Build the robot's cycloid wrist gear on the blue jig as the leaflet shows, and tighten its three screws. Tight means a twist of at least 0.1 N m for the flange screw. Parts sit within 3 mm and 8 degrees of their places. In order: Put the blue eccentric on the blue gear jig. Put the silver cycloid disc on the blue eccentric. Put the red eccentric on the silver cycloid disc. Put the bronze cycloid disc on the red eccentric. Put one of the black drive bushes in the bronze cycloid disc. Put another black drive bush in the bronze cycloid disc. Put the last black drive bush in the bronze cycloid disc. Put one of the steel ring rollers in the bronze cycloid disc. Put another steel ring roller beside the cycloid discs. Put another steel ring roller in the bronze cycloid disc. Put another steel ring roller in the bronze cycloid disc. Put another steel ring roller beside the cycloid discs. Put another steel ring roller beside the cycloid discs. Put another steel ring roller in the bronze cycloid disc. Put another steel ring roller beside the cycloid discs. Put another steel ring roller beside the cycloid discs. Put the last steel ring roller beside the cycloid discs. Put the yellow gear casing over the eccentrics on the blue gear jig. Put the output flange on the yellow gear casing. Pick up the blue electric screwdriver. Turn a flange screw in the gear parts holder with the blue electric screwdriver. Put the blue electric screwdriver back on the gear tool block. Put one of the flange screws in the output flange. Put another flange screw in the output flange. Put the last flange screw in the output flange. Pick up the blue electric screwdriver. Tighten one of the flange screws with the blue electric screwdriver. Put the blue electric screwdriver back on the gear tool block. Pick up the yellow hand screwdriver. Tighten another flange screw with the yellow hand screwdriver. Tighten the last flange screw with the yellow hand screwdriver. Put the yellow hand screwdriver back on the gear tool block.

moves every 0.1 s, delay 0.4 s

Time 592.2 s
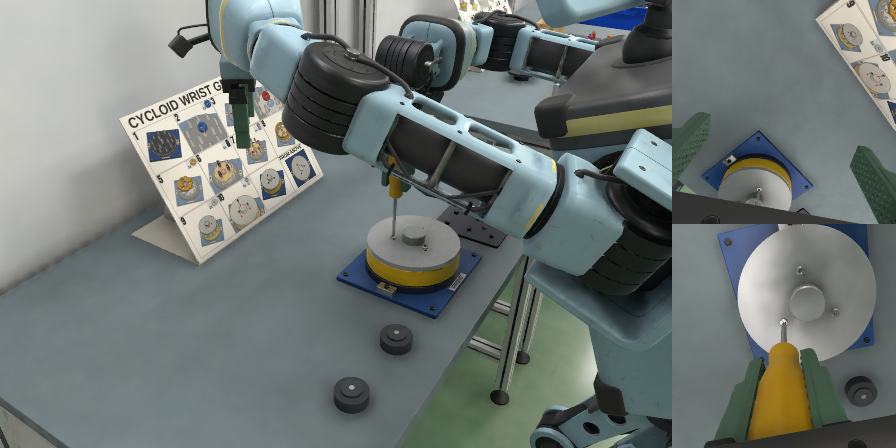C533 R523627477499600502577502436027e571581536 L461599472500600500492500600109e497559406

R499506499499540499500
R500506499499540500500
R500506500499540500500
R500506499499540500500
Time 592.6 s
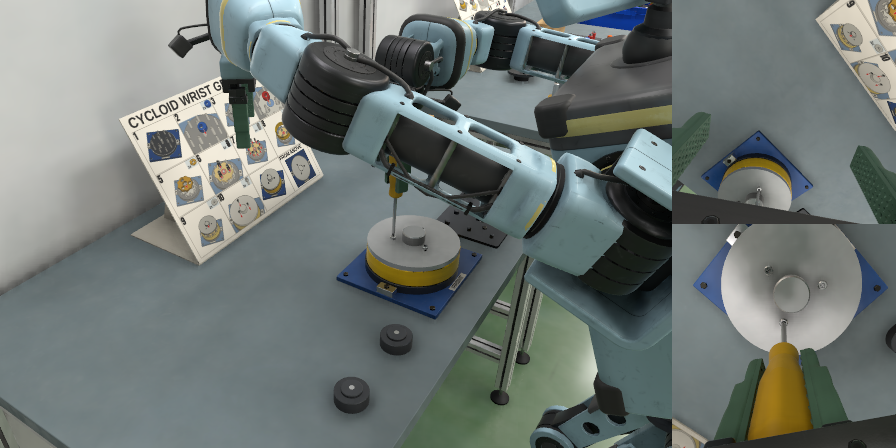C533 R523627477499600501529501404027e571581536 L461599472500600500492500600109e497559406

R500506499499540500500
R500506499499540500500
R500506501498540500500
R500507501498540500500
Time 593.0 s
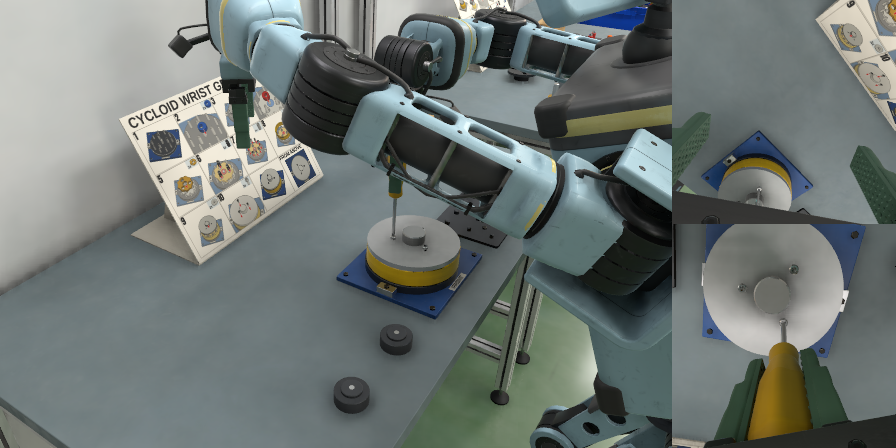C533 R523627477500600501470501405027e571580536 L461599472500600500492500600109e497559406

R500506500499540500500
R500506499500539500500
R500507498500536500500
R500507500499531500500
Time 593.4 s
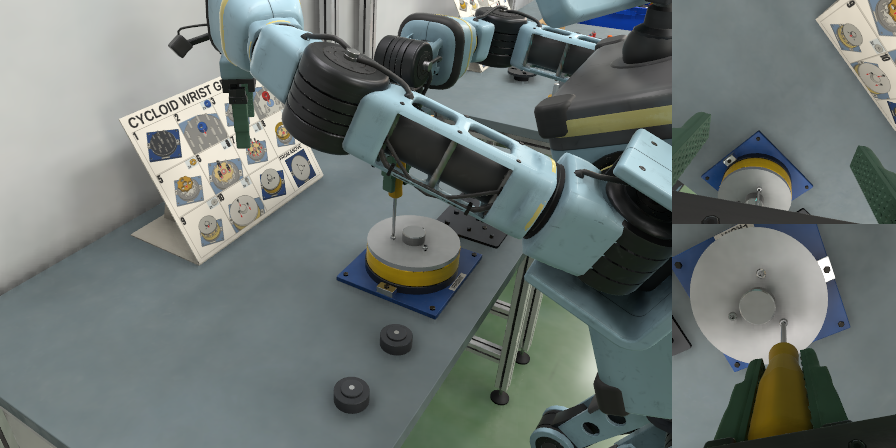C533 R523627478500600501422500437027e572580536 L461599472500600500492500600109e497559406

R500506499499521500500
R500506500499510500500
hold
hold
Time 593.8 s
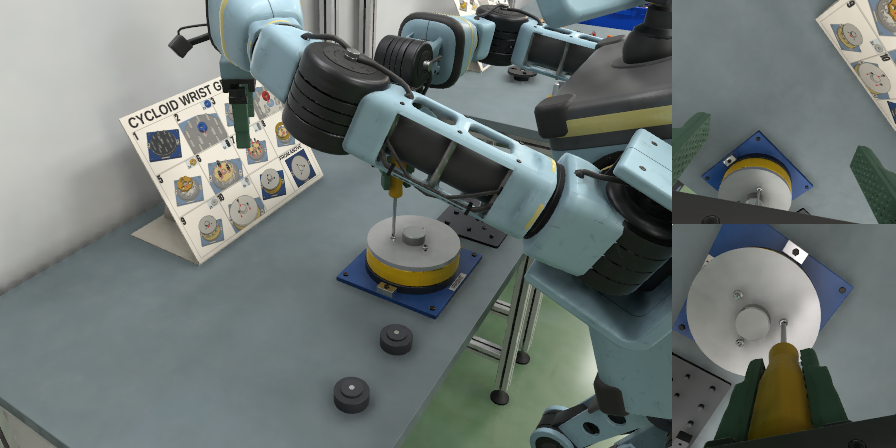C533 R523627477500600501401500487027e572578536 L461599472500600500492500600109e497559406

hold
R500503499
R500500500499499500500
R500498500499495500500
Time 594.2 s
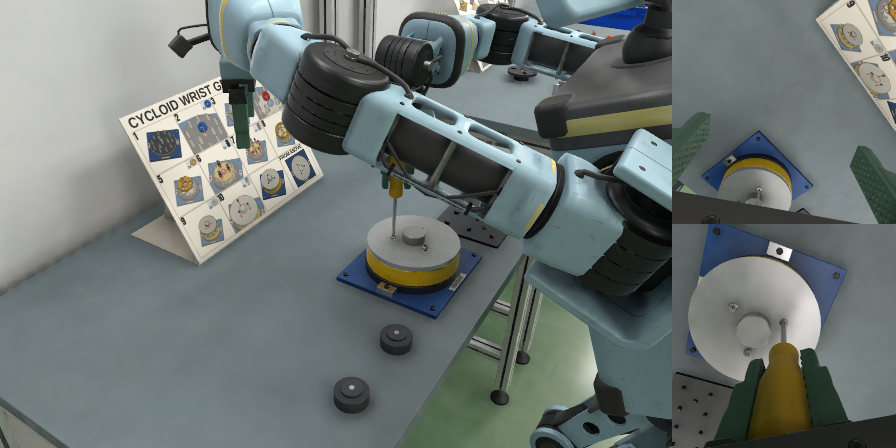C533 R523627477500600501400500501027e572578536 L461599472500600500492500600109e497559406

R500496500499490500500
R500497500500484500500
R500499500500477500500
R500500500500467500500
R499500500500458500500
R500501499501453500500
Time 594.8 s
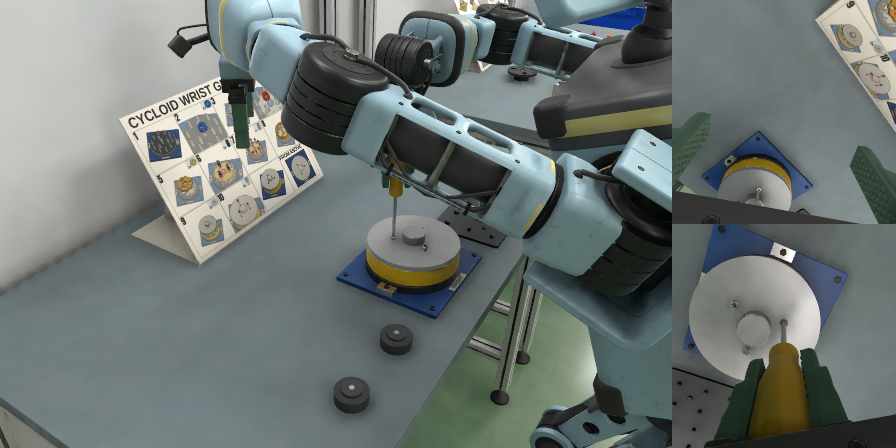C533 R523626477500600500401500490027e572578537 L461599472500600500492500600109e497559406

R500501498501452500500
R500500499500452500500
R500500500500452500500
R500500501500452500500
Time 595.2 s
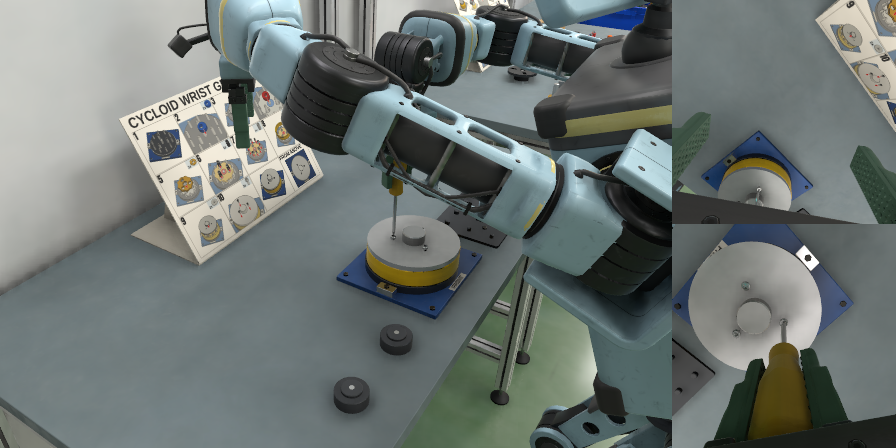C533 R523626477500600500420500440027e572580536 L461599472500600500492500600109e497559406

R500500500500452500500
R500500500500453500500
R500500499500452500500
R499500499500452499500
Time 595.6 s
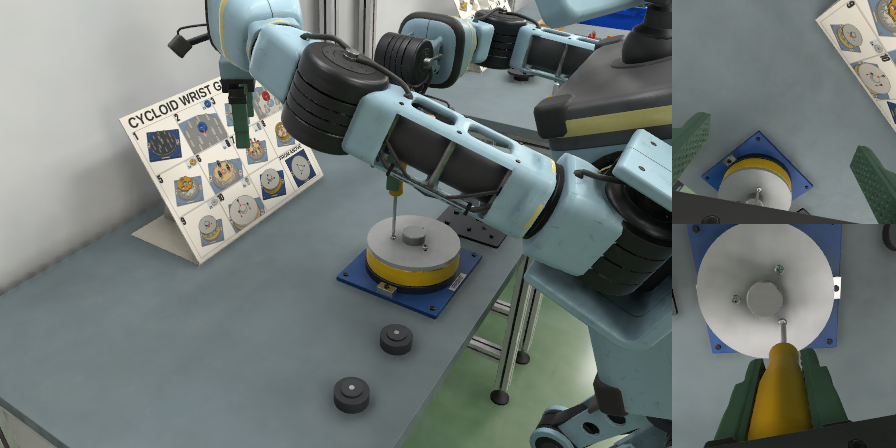C533 R523626477500600500479500402027e571581536 L461599472500600500492500600109e497559406

R499500499500452499500
R501500499500452500500
R501500500500452500500
R501500501500452500500
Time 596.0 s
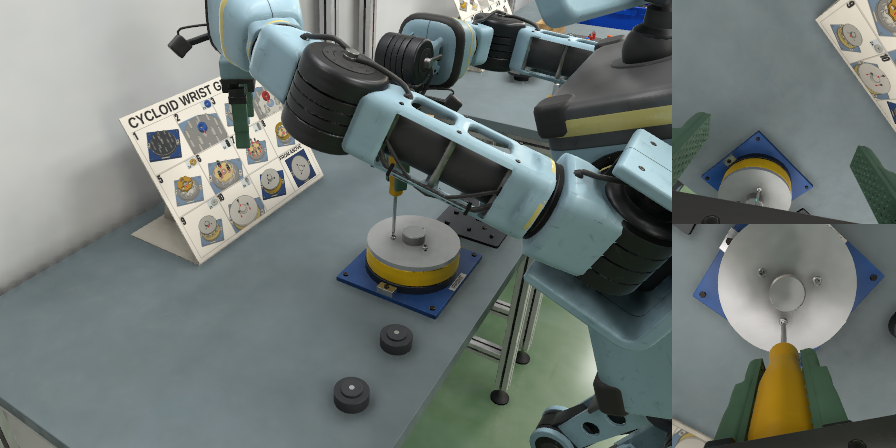C533 R523626477500600500549500413027e571582536 L461599472500600500492500600109e497559406

R500500500500452500500
R500500500500452500500
R500500500500452500500
R500500500500452500500
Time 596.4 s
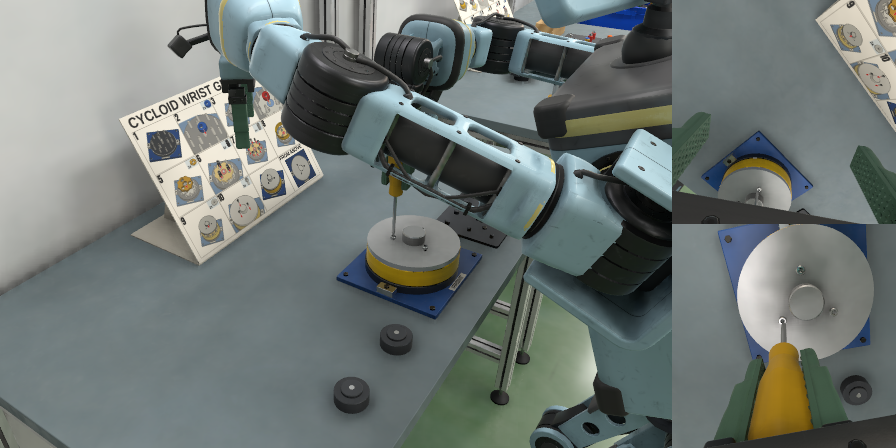C533 R523626477500600500594500466027e571584536 L461599472500600500492500600109e497559406

R501500500500452500500
R501500500500452500500
R501500501500453500500
R499500501500453499500
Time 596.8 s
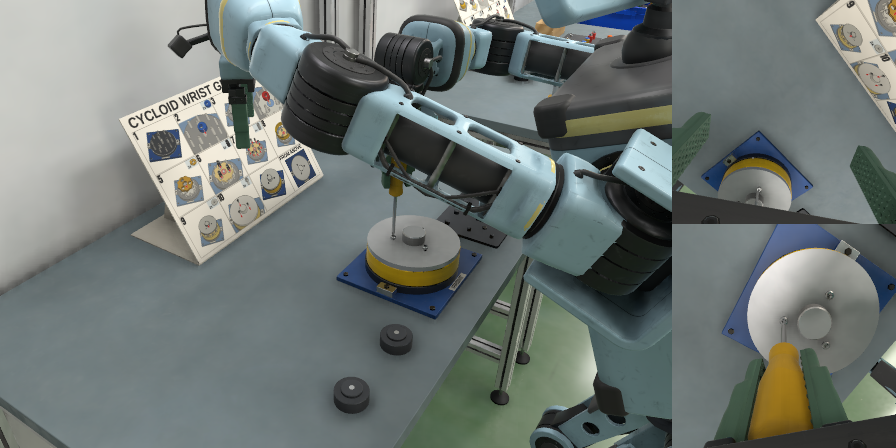C533 R523626477500600500593500537027e571584536 L461599472500600500492500600109e497559406

R499500501500454499500
R500500501500462500500
R501500501500471501500
R500502500500480500500
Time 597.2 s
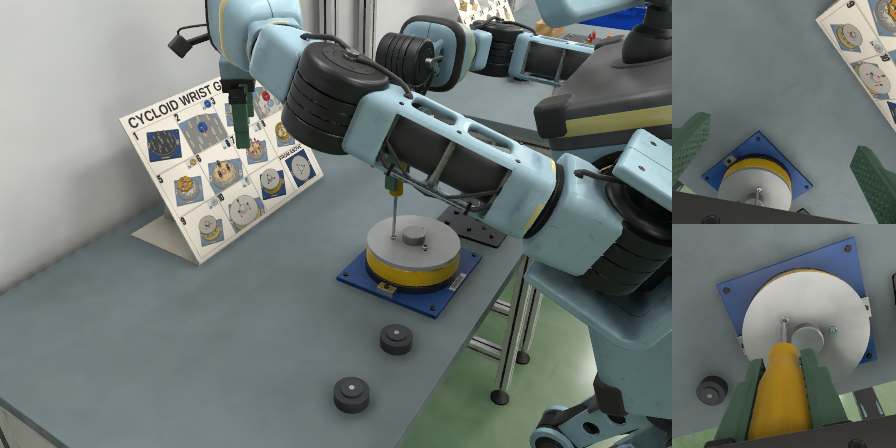C533 R523626477500600500546500589027e571585536 L461599472500600500492500600109e497559406

R501503500500487500500
R500502500500493500500
R500501500
hold
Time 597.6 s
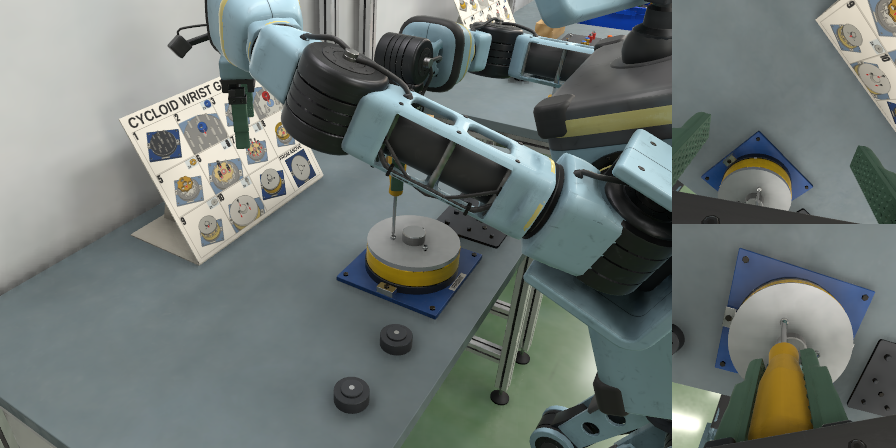C533 R523626477500600500496500600027e571586536 L461599472500600500492500600109e497559406

hold
R500502499
R500503499
R500505499
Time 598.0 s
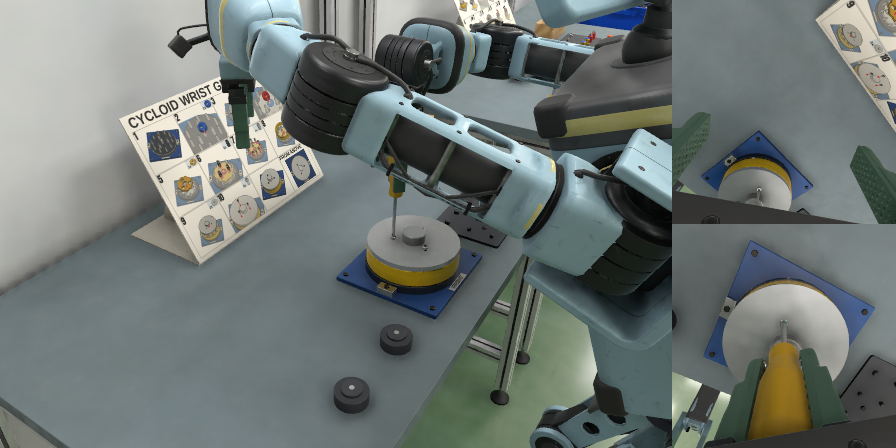C533 R523627478500600500487500599027e571586536 L461599472500600500492500600109e497559406

hold
R501506499500502500500
R501506500499506500500
R499506500499512499500
R500506499499519499500
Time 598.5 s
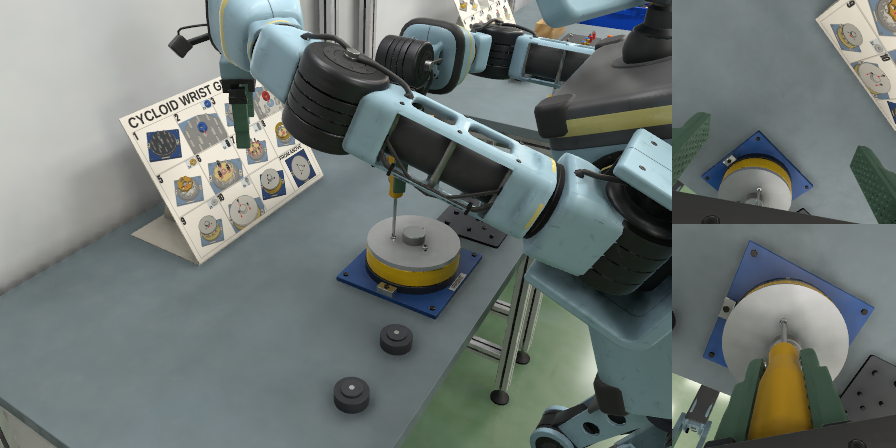C533 R523627477500600500487500599027e571586536 L461599472500600500492500600109e497559406

R499506498500526499500
R501506499499534500500
R500506499499538500500
R500506499499539500500
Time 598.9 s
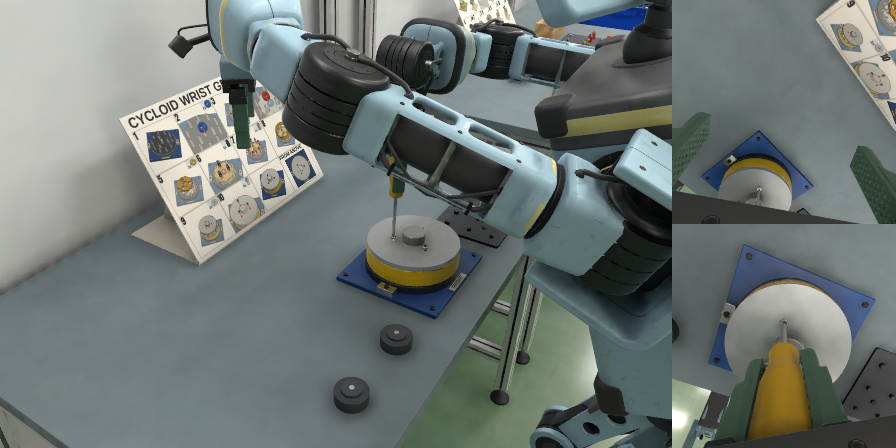C533 R523627477500600501504499600027e571586536 L461599472500600500492500600109e497559406

R499506499499540499500
R500506499499540500500
R500506499499540500500
R500505499499540500500
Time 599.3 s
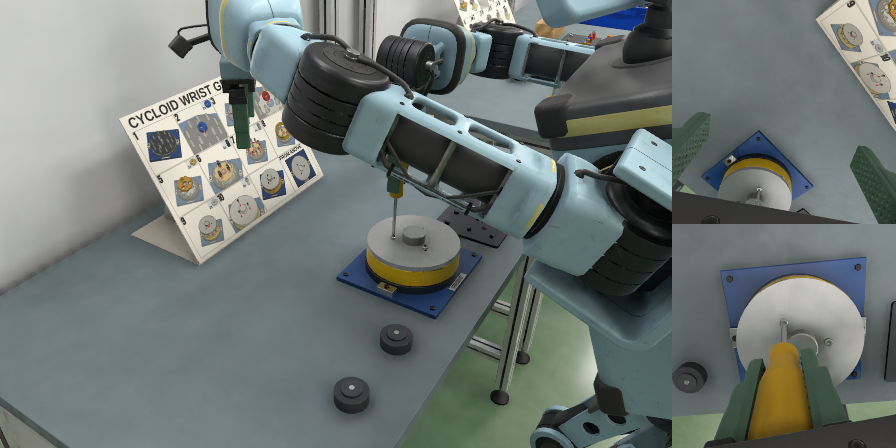C533 R523627477499600501554499584027e571586536 L461599472500600500492500600109e497559406

R500506500498540500500
R500506500498540500500
R500506499499540500500
R499506499499540499500
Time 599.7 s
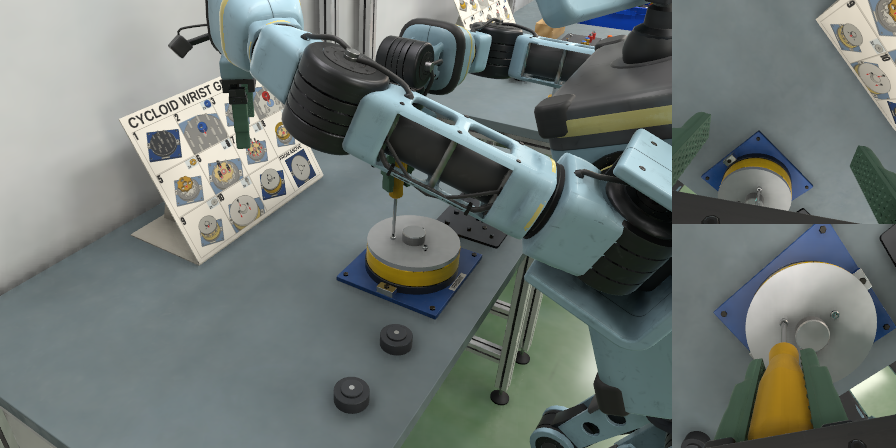C533 R523627477500600501592500540027e570586536 L461599472500600500492500600109e497559406

R499506499499540499500
R500506499499540500500
R500506499499540500500
R500505499499540500500
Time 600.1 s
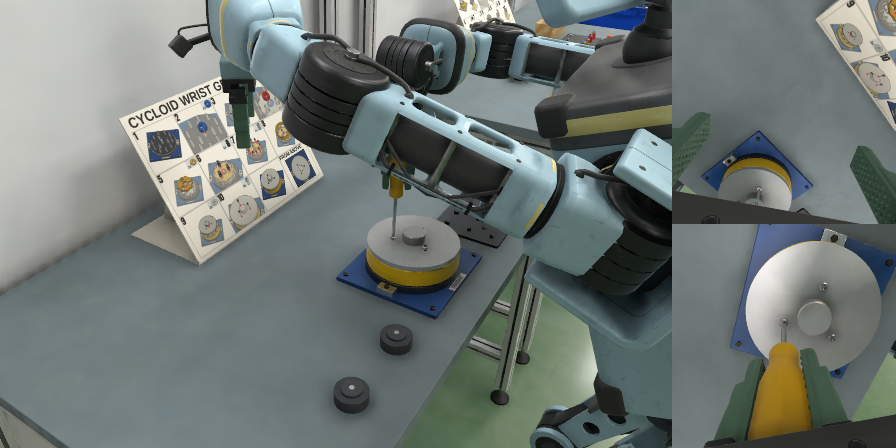C533 R523627477500600501598500482027e571586536 L461599472500600500492500600109e497559406

R500506499499540500500
R500506499499539500500
R500506499499539500500
R500506500498540500500
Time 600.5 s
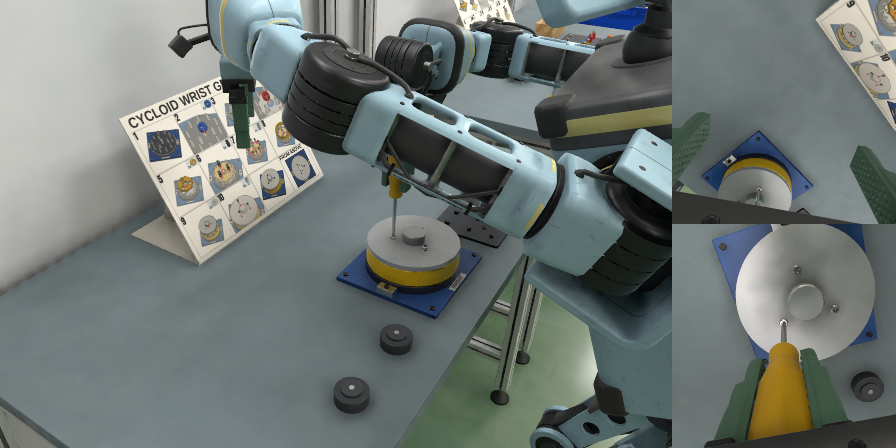C533 R523627477500600501572501430027e570585536 L461599472500600500492500600109e497559406

R500506500498540500500
R500506499499540500500
R500506500499540500500
R500506500499540500500
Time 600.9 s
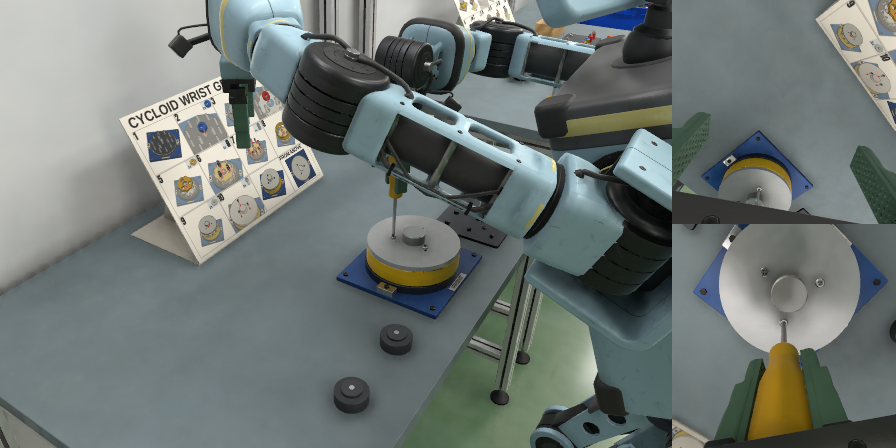C533 R523627477500600501522501402027e571585536 L461599472500600500492500600109e497559406

R500506500499540500500
R499506500499540499500
R499506500499540499500
R500506500499540500500
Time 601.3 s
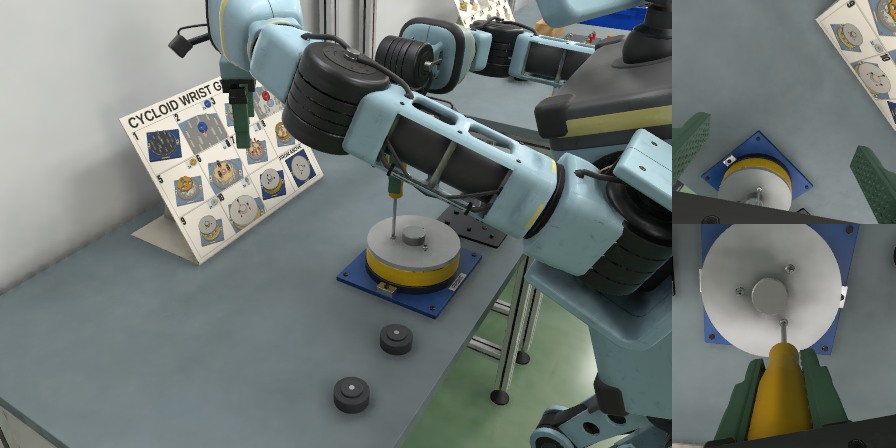C533 R523627477499600501464501407027e571585536 L461599472500600500492500600109e497559406

R500506499500540500500
R500506499500540500500
R500506500499536500500
R500506500499531500500
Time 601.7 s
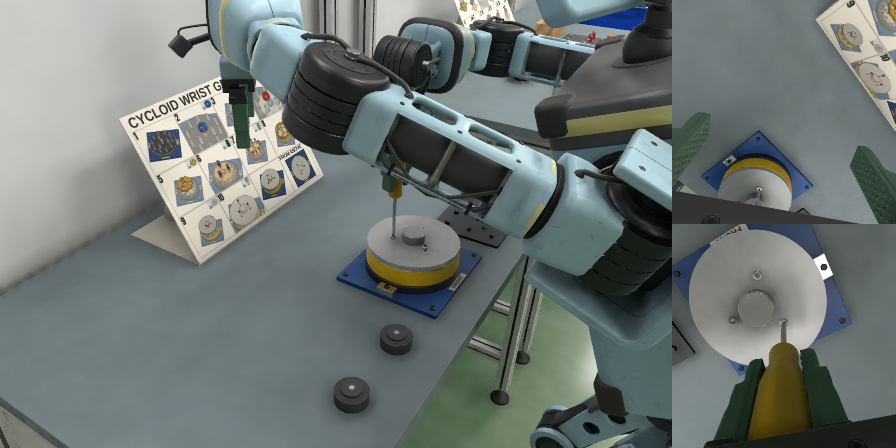C533 R523627478500600501418500443027e571585536 L461599472500600500492500600109e497559406

R500506500499521500500
R500506499500510500500
hold
hold
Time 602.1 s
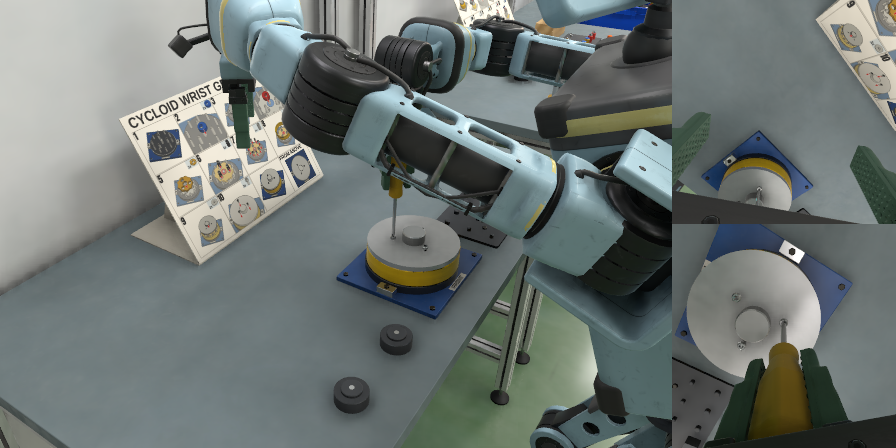C533 R523627478500600501400500492027e571584536 L461599472500600500492500600109e497559406

hold
R500503499
R500500500499499500500
R500498500499495500500
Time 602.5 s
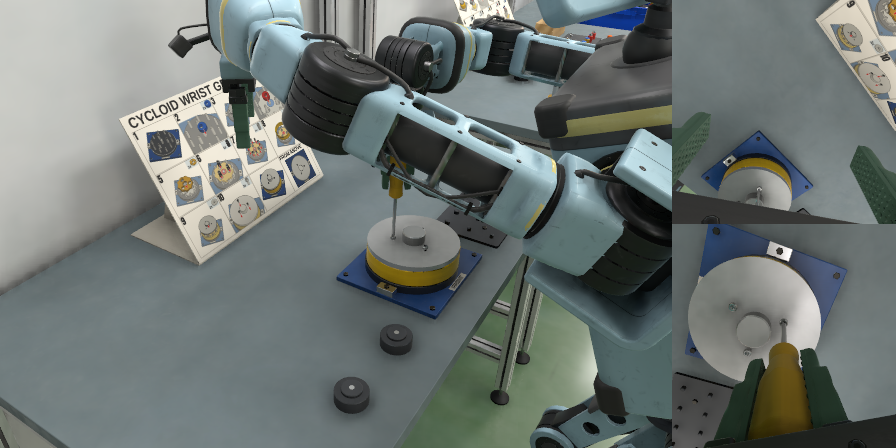C533 R523627477500600501400500501027e571584536 L461599472500600500492500600109e497559406

R500496500499490500500
R500497500500484500500
R500499500500478500500
R500500500500467500500
R499500500500457500500
R499500500500453500500
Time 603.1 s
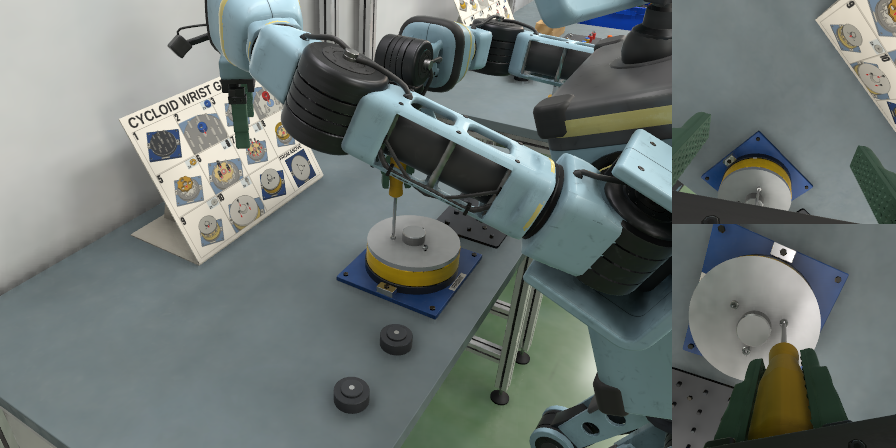C533 R523626477500600500401500490027e571584536 L461599472500600500492500600109e497559406

R500500499500452500500
R500500499500452500500
R500500500500452500500
R500500500500452500500
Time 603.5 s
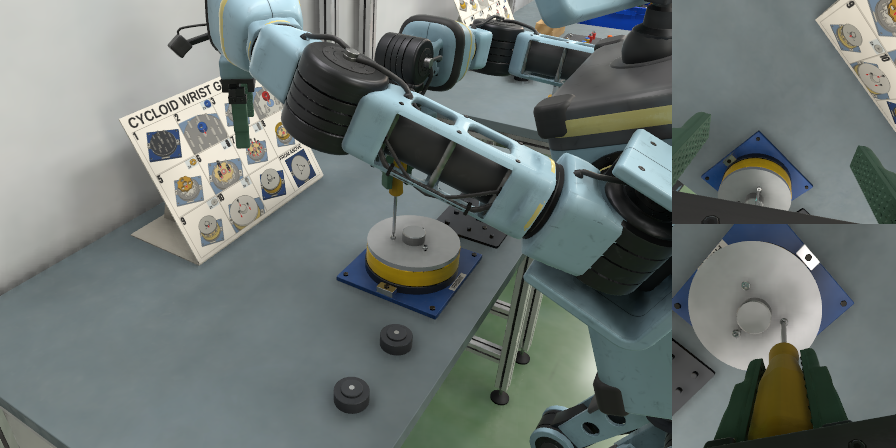C533 R523626477500600500420500440027e571585536 L461599472500600500492500600109e497559406

R500500500500452500500e500497499
R500500499500452500500e501488500
R500500499500453500500
R500501500500453500500
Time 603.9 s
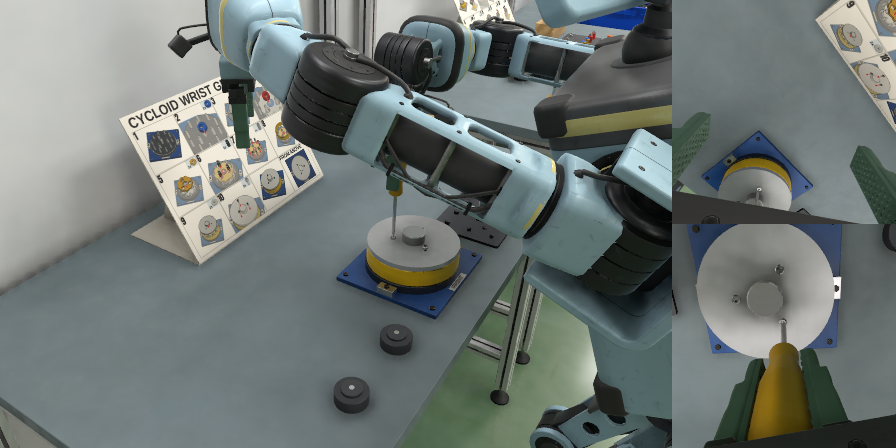C533 R523626477500600500479500402027e571585536 L461599472500600500492500600109e497559406

R500500499500452500500
R501500500500452500500
R501500500500452500500
R500500500500452500500
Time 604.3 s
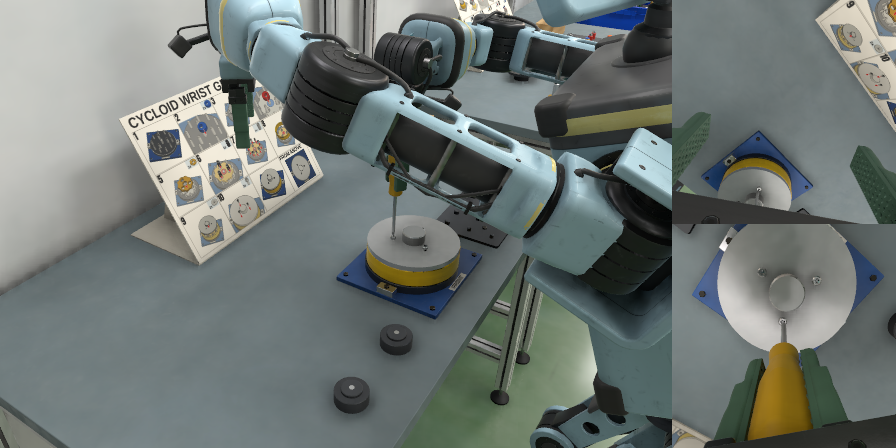C533 R523626477500600500548500412027e571583536 L461599472500600500492500600109e497559406

R500500500500452500500
R500500500500452500500
R501500500500452500500
R501500500500452500500
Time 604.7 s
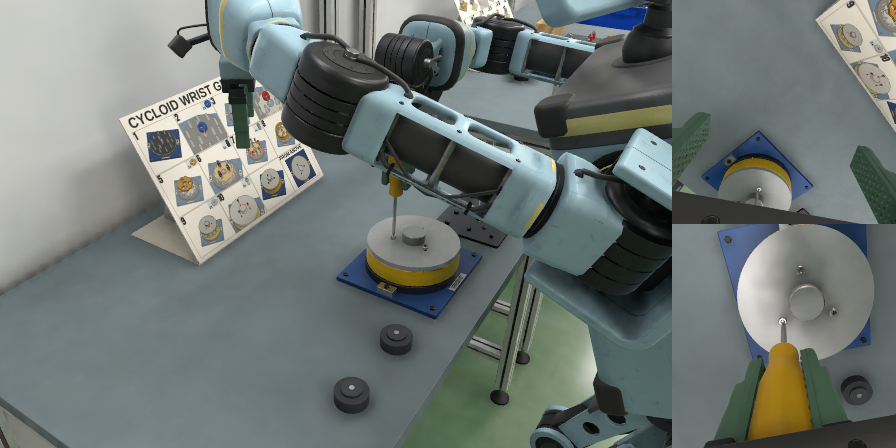C533 R523626477500600500594500466027e571584536 L461599472500600500492500600109e497559406

R500500501500452500500
R500500501500452500500
R500500501500452500500
R500500500501452500500
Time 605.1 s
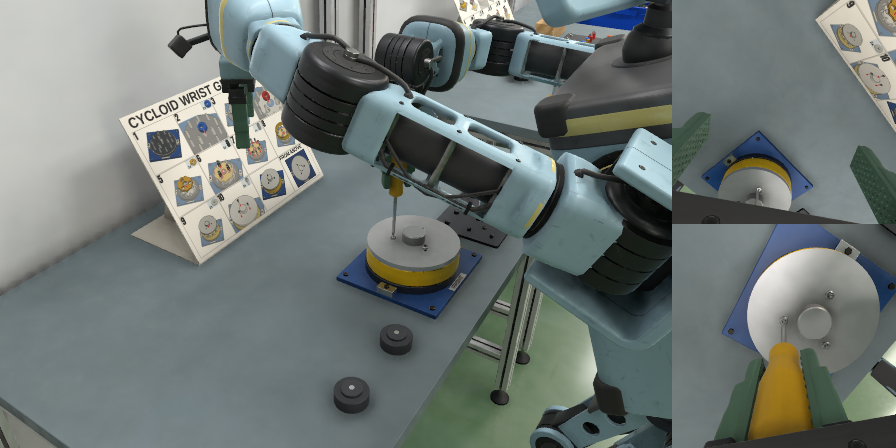C533 R523626477500600500593500537027e571585536 L461599472500600500492500600109e497559406

R500500500501454500500
R501500500500462500500
R501500500500472500500
R500502500500481500500
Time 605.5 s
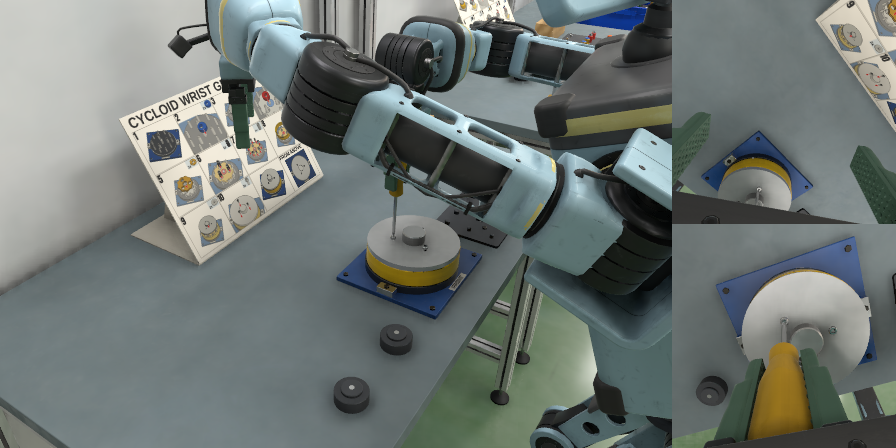C533 R523626477500600500546500589027e571585536 L461599472500600500492500600109e497559406

R499503500500487499500
R499502500500493499500
hold
hold
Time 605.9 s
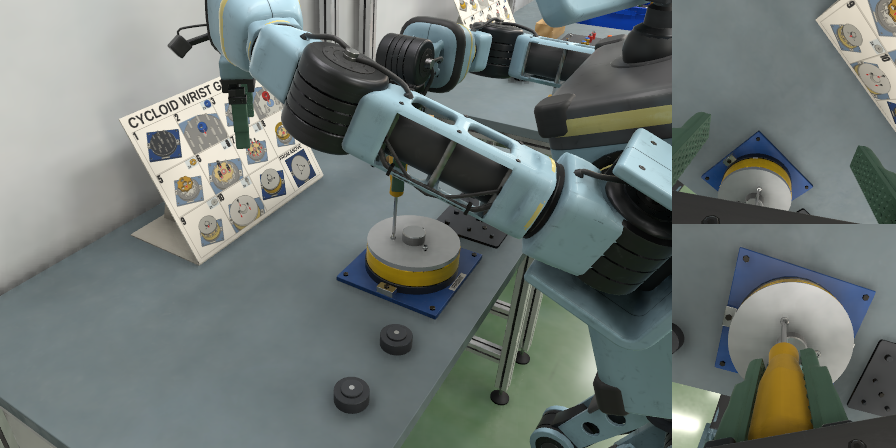C533 R523626477500600500496500600027e571586536 L461599472500600500492500600109e497559406

R500501499
R500503499
R500504500
R500505500
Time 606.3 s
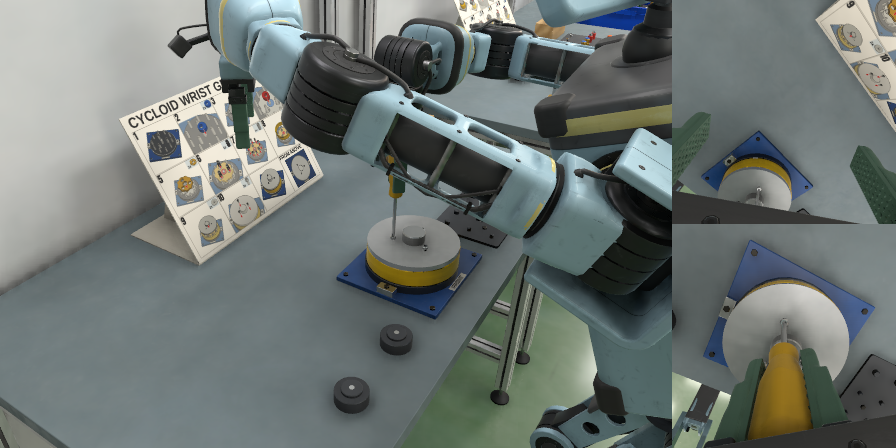C533 R523627477500600501487499599027e571586536 L461599472500600500492500600109e497559406

hold
R500506500499504500500
R500506500499509500500
R500506498500515500500
R501506498500522500500
R501506499499531500500
R500506500498537500500
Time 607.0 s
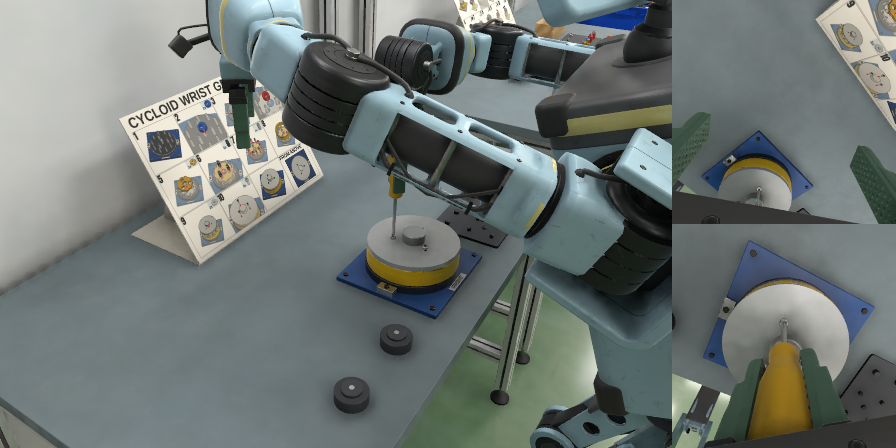C533 R523627477500600500491500600027e571586536 L461599472500600500492500600109e497559406

R500506499499539500500
R500506499499540500500
R500506499499540500500
R499506500498540499500
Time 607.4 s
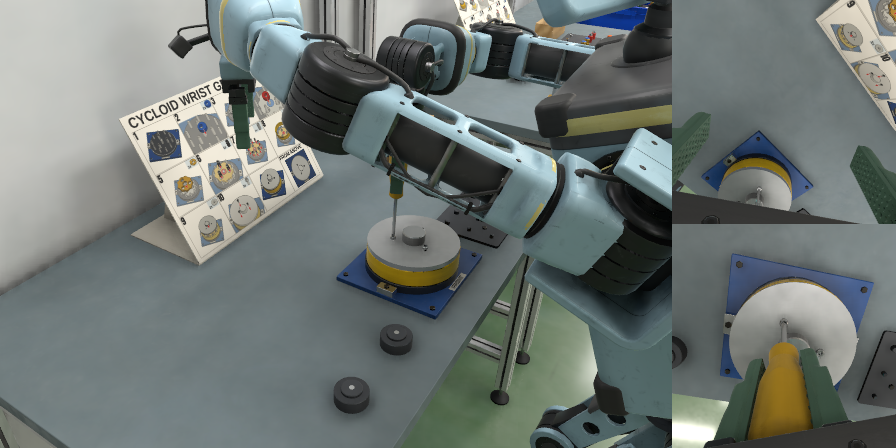C533 R523627477499600501528499596027e571586536 L461599472500600500492500600109e497559406

R499505500498540499500
R500506499499540500500
R500506498500540500500
R500506499499540500500
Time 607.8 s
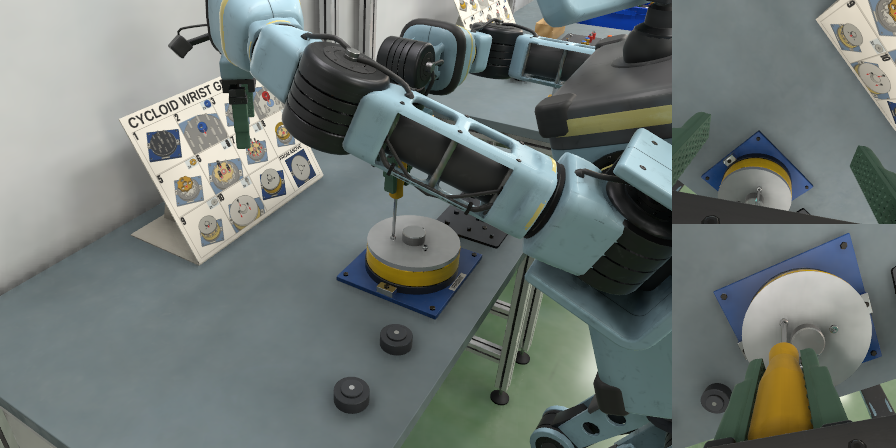C533 R523627477499600501576500565027e571586536 L461599472500600500492500600109e497559406

R500506499499540500500
R500506500498539500500
R500505499499539500500
R500506499499540500500
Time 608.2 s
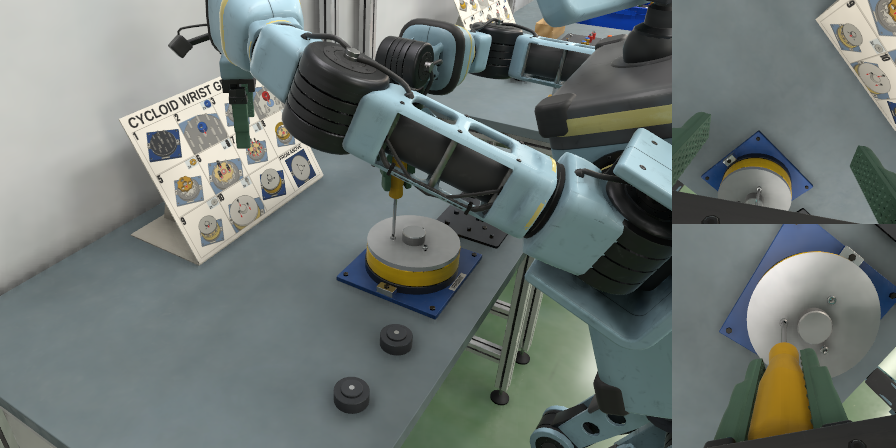C533 R523627477500600502599500511027e570586535 L461599472500600500492500600109e497559406

R500506499499540500500
R500506500498540500500
R500506500498540500500
R499506499499540499500
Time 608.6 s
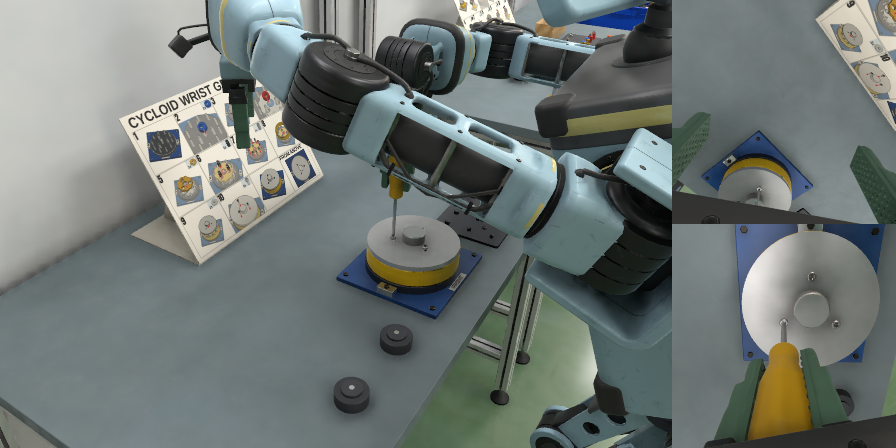C533 R523627477499600501589501455027e570585536 L461599472500600500492500600109e497559406

R499506499499540499500
R500506499499540500500
R500505499499540500500
R500506499499540500500
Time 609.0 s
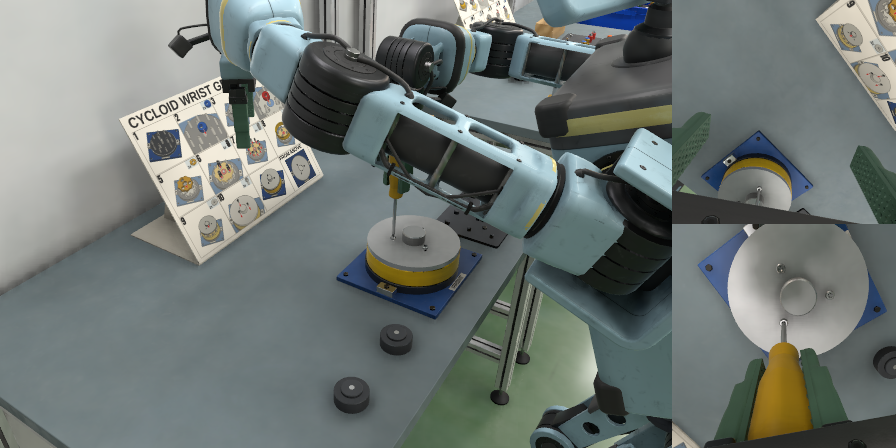C533 R523627477499600501549501413027e571585536 L461599472500600500492500600109e497559406

R500506499499540500500
R500506501498540500500
R500506500498540500500
R500506499499540500500
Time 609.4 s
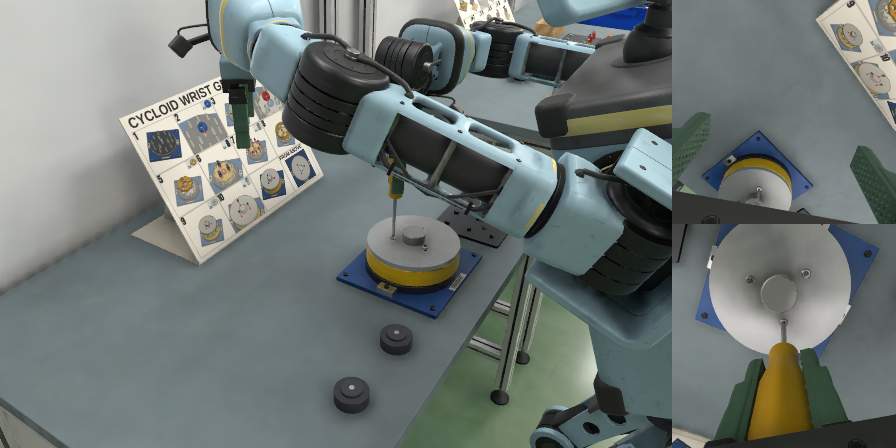C533 R523627477500600502492502400027e570585535 L461599472500600500492500600109e497559406

R500506500499540500500
R500506499499540500500
R500506499499540500500
R500506499499539500500
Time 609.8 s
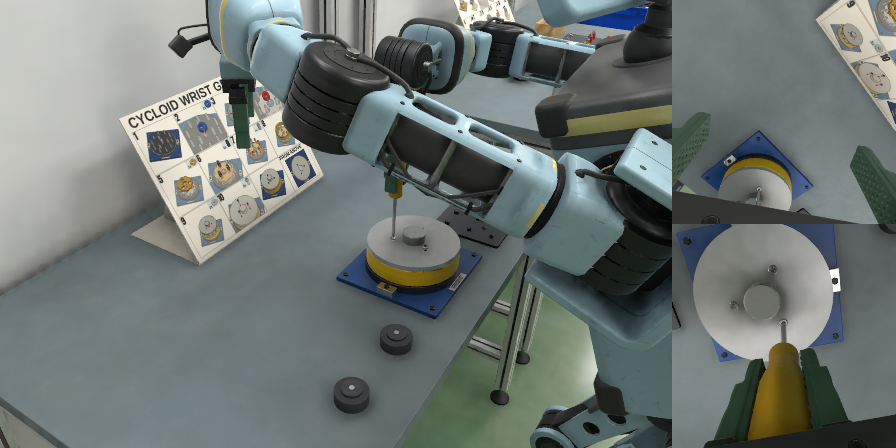C533 R523627477500600501438501422027e571585536 L461599472500600500492500600109e497559406

R500506499499534500500
R500506499499526500500
R500506499499515500500
hold
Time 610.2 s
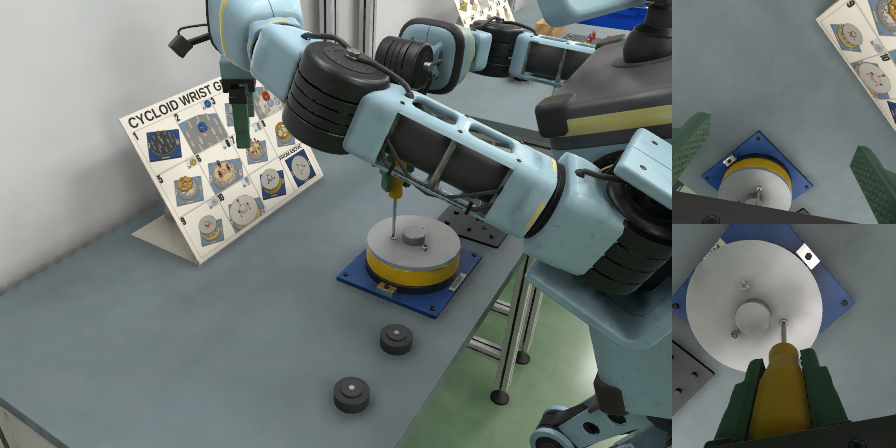C533 R523627477500600501405500469027e571585536 L461599472500600500492500600109e497559406

hold
R500503500
R500500499
R499497499499496499500
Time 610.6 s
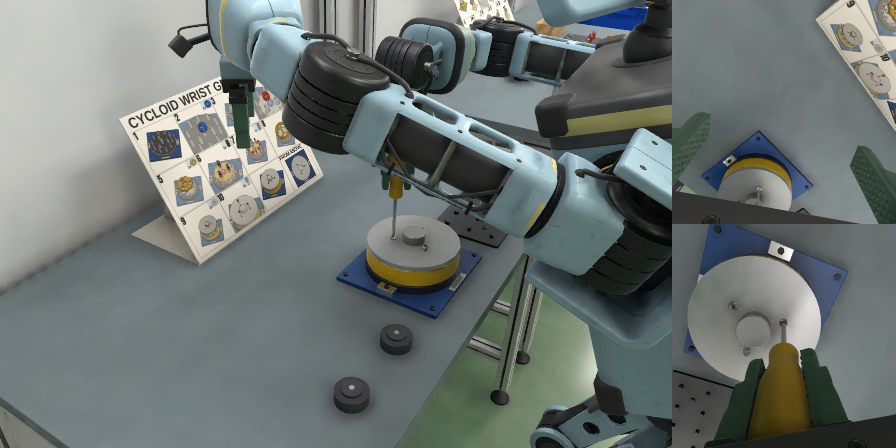C533 R523627477500600501400500500027e571585536 L461599472500600500492500600109e497559406

R500496499499490500500
R500497500499483500500
R499499500500477500500
R499500500500467500500
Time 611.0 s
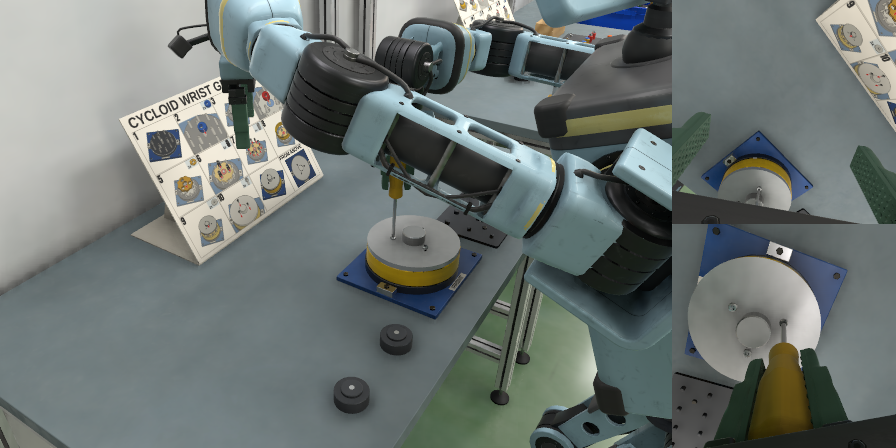C533 R523627477500600501400500498027e571585536 L461599472500600500492500600109e497559406

R499500500500458500500
R500500500500453500500
R500500500500452500500
R500500500500452500500
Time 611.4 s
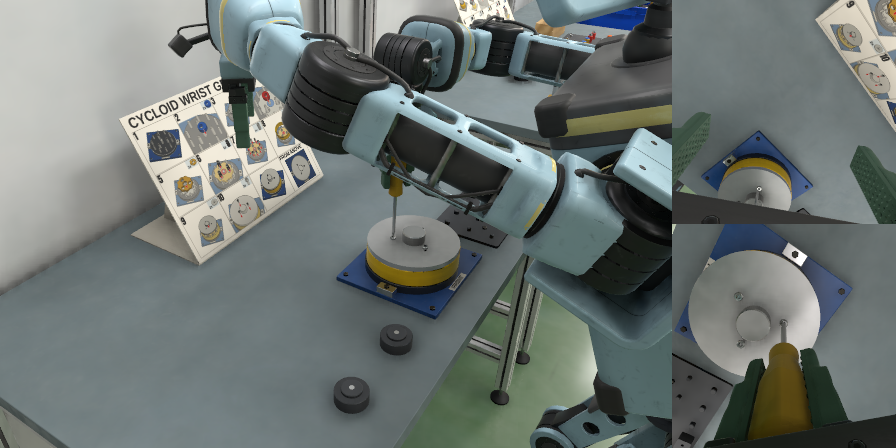C533 R523626477500600500407500463027e571585536 L461599472500600500492500600109e497559406

R500500500500452500500e501493501
R501500499500452500500e502488501
R500500499500452500500
R501500499500452500500
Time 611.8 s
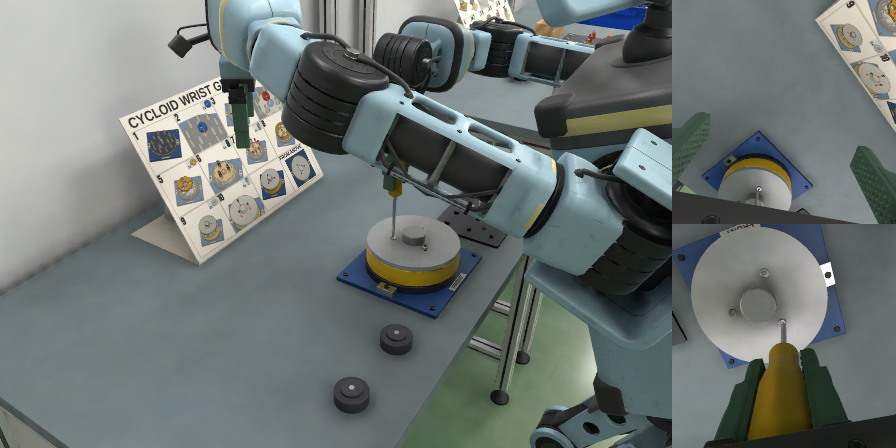C533 R522626477500600500454500411027e571585536 L461599472500600500492500600109e497559406

R501501500500453500500
R500499500500452500500
R501500500500452500500
R501500500500452500500
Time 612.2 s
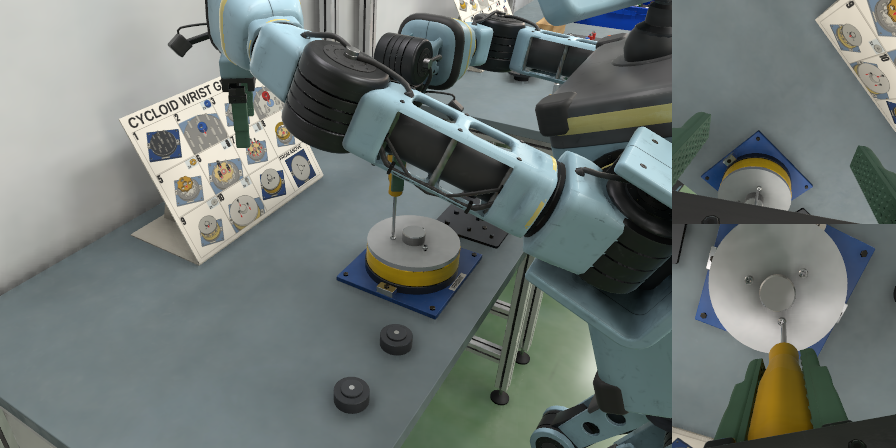C533 R523626477500600500524500403027e571583536 L461599472500600500492500600109e497559406

R500500501500452500500
R499500500500452499500
R500500500500452499500
R501500499500452500500
